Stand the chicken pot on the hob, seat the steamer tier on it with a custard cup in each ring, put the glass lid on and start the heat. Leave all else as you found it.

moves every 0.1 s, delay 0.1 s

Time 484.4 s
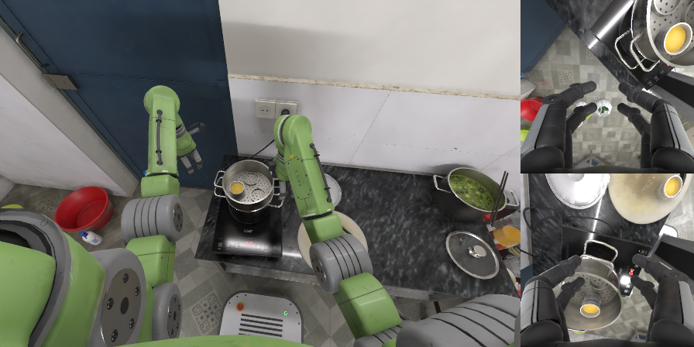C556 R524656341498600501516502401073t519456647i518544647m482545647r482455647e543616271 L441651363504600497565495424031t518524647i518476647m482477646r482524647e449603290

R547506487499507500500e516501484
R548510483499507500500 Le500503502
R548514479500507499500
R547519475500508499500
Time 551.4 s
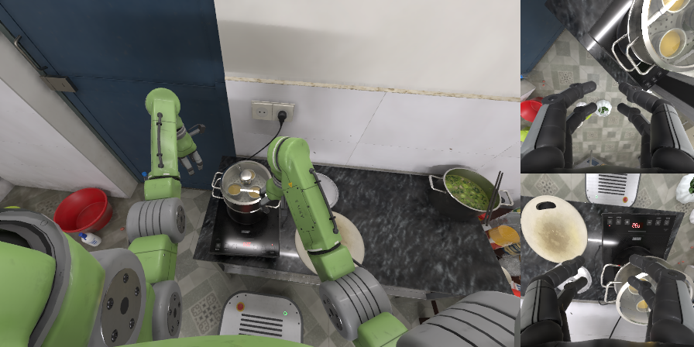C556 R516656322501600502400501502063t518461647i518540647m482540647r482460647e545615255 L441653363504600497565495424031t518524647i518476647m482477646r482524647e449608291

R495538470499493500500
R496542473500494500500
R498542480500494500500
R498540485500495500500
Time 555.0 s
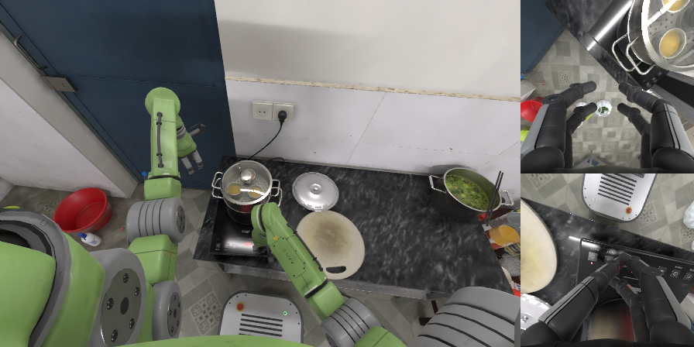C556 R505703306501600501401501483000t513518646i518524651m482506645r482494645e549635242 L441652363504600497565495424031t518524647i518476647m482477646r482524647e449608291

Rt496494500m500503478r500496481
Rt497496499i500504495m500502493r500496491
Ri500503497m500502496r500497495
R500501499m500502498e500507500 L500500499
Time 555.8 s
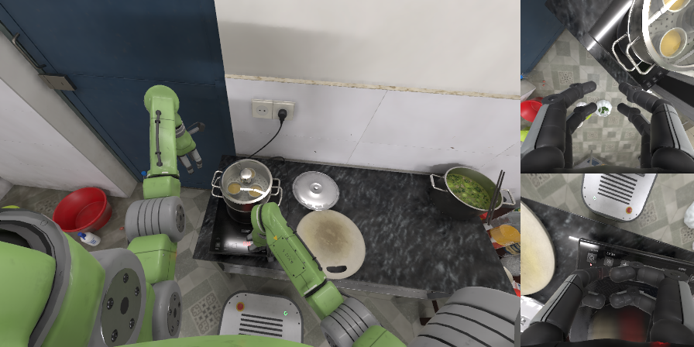C556 R505704307501600501401501483000t501500646i518511608m482511608r482489608e549636242 L441651363504600497565495424031t518524647i518476647m482477646r482524647e449607291

R500514499
R500512499
R501509499
R501506499
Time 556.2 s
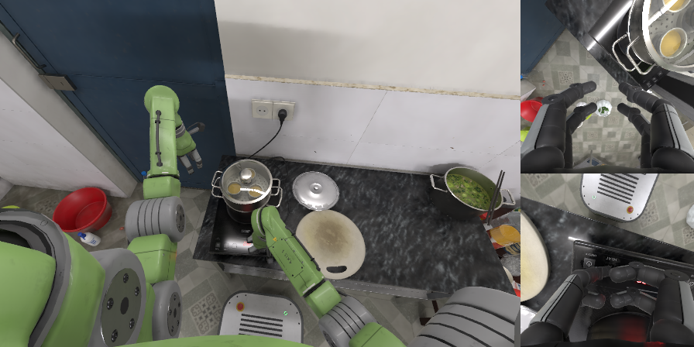C556 R505711307501600501401501483000t500501646i518511608m482511608r482489608e548637243 L441651363504600497565495424031t518524647i518476647m482477646r482524647e449607291

R501506498t500498501
hold
R500502499t500497502
R500498499 L500500500
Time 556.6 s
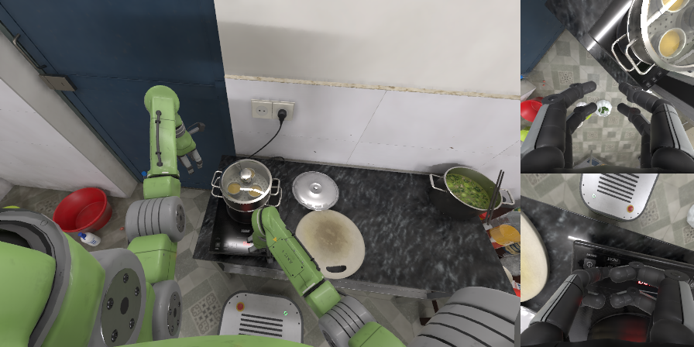C556 R505711308501600502401501483000t500503645i518511608m482511608r482489608e548638244 L441651363504600498565495424031t518524647i518476647m482477646r482524647e448607292

R501489499t500496503
R504480498t500496503
R510476497t500499501
R515475497t500501499
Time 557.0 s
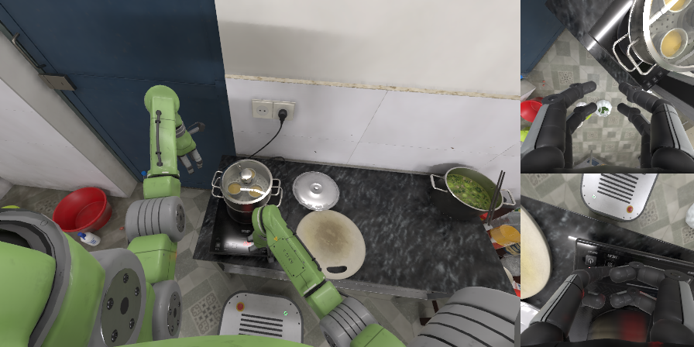C556 R506707307501600501401501483000t500499648i518511608m482511608r482489608e549637242 L441651363504600497565495424031t518524647i518476647m482477646r482524647e449607291

R518478497
R519483496t500501499
R516489497
R512494498
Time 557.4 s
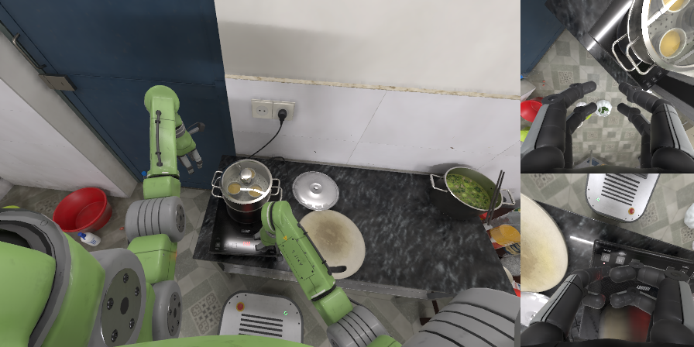C556 R513698306500600502401501483000t500500647i518511608m482511608r482489608e552635238 L441651363504600497565495424031t518524647i518476647m482477646r482524647e449607291

R507498498
hold
hold
hold
R505497500e500505499
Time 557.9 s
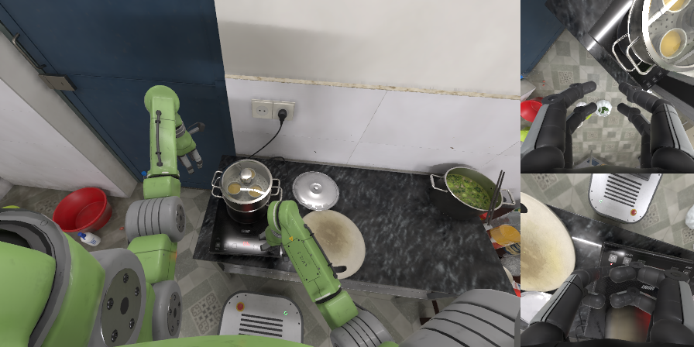C556 R516697305501600501401501483000t500500647i518511608m482511608r482489608e552634237 L441651363504600497565495424031t518524647i518476647m482477646r482524647e449607291

R511494501
R516491501
R517490502
R516492501
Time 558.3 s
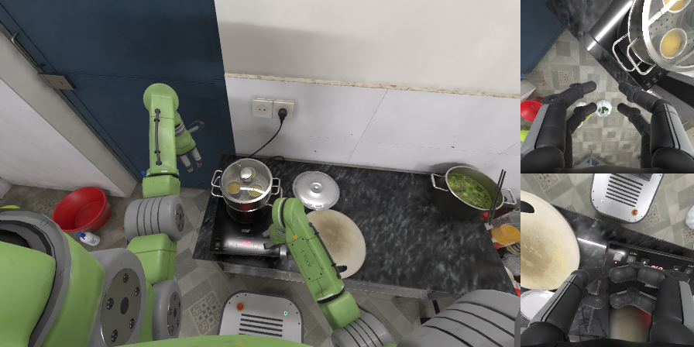C556 R520693306501600501401501483000t500500647i518511608m482511608r482489608e553634235 L441650363504600498565495424031t518524647i518476647m482477646r482524647e449606291

R513493501
R507495500
hold
hold
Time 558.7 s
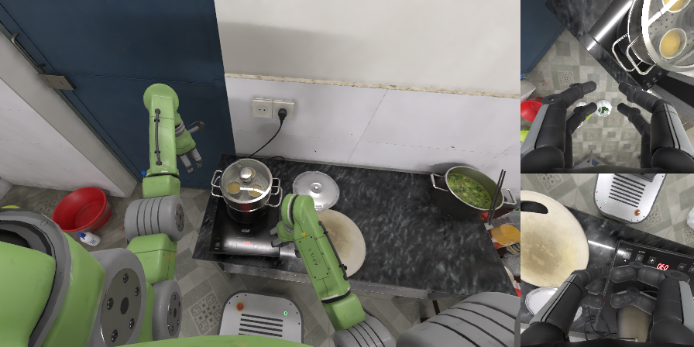C556 R525690307501600501401501483000t500500647i518511608m482511608r482489608e553633235 L441650363504600497565495424031t518524647i518476647m482477646r482524647e449606291

hold
R493503499501500500500
R483506499
R472511499
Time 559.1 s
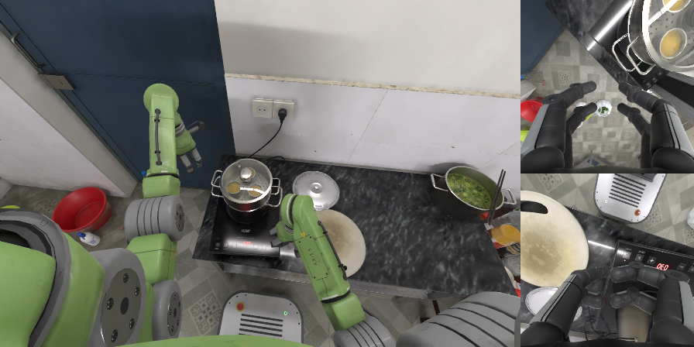C556 R524691307501600502401501483000t500500647i518511608m482511608r482489608e553633235 L441650363504600497565495424031t518524647i518476647m482477646r482524647e449606291

R465515500
R465521498
R470524497
R479526497
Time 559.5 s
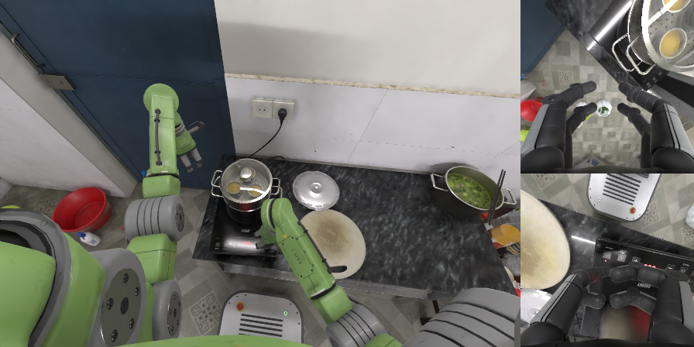C556 R511697307502600502401502483000t500500647i518511608m482511608r482489608e550635240 L441650363504600497565495424031t518524647i518476647m482477646r482524647e449606291

R489524498
R496520498
R500516499
R501512499
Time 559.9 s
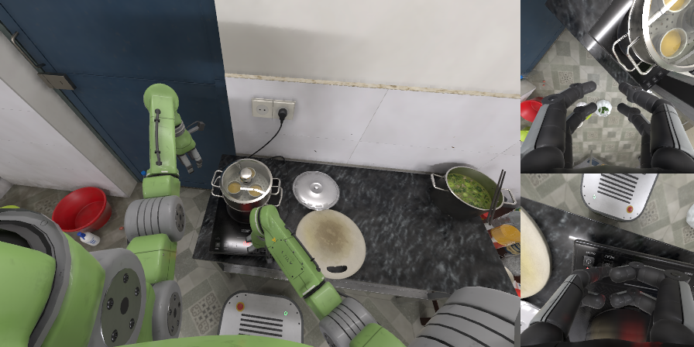C556 R505708306502600502401502483000t500500647i518511608m482511608r482489608e549638242 L441650363504600497565495424031t518524647i518476647m482477646r482524647e449606291

R501508499
R501508498
R501510498
R500510498t500498502
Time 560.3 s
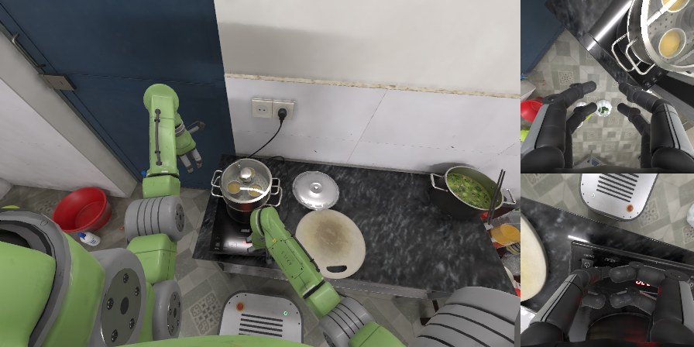C556 R504710307501600503401501483000t500502645i518511608m482511608r482489608e548638243 L441650363504600498565495424031t518524647i518476647m482477646r482524647e449606292

hold
hold
R500505498t500497503
R500500497t500496503
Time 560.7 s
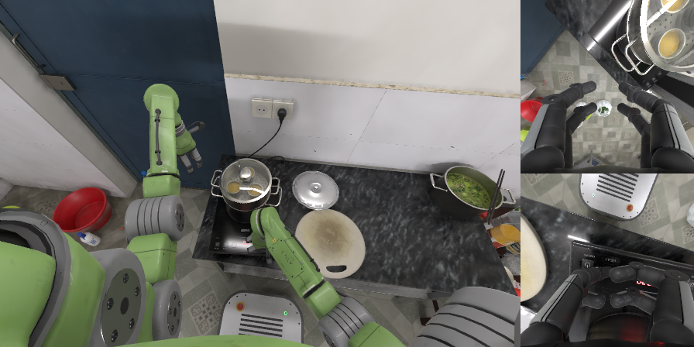C556 R504710308501600503401501483000t500502645i518511608m482511608r482489608e548638244 L441650363504600498565495424031t518524647i518476647m482477646r482524647e448606292

R502491498t500495503
R505482498t501495503
R511475497t501498501
R517475496t500501499
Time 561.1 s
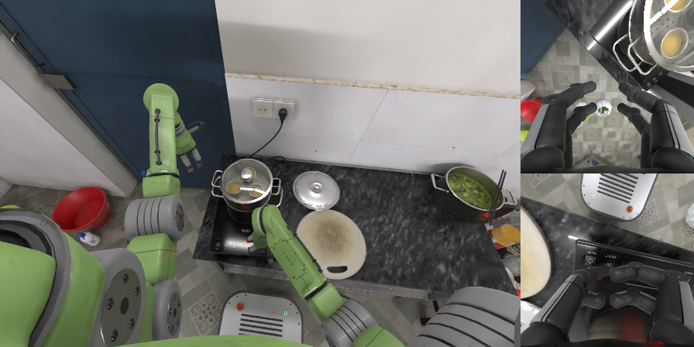C556 R506705306501600502401501483000t500498649i518511608m482511608r482489608e550638241 L441650363504600497565495424031t518524647i518476647m482477646r482524647e449606291

R519480496t500502498
R518485496
R514490498t500501499
R509494500
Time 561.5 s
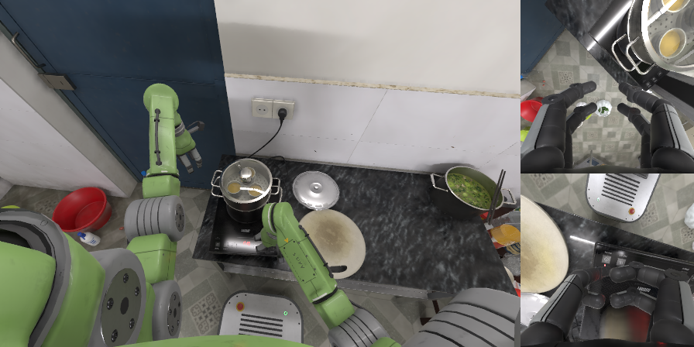C556 R513697305500600502401501483000t500499647i518511608m482511608r482489608e552636238 L441650363504600497565495424031t518524647i518476647m482477646r482524647e449606292

R504498499
hold
hold
hold
hold
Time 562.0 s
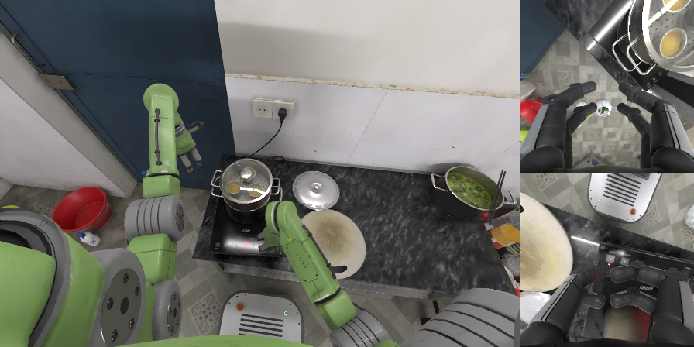C556 R515696305501600502401501483000t500500647i518511608m482511608r482489608e553635236 L441650363504600497565495424031t518524647i518476647m482477646r482524647e449606291

R501500499
hold
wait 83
R499505500
R498511501
